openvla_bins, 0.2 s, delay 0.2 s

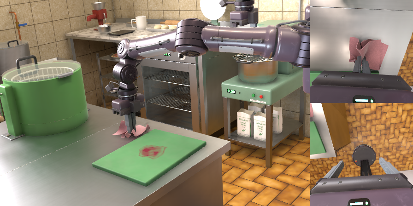R 318 -208 1396, 9 94 33, 68 -30 67, 110. L -82 94 1396, 8 94 32, 71 -28 64, 3. Camera 1443, -9 -94 -33

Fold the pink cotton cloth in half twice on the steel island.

128 128 128 128 128 128 255 128 128 128 128 128 128 56
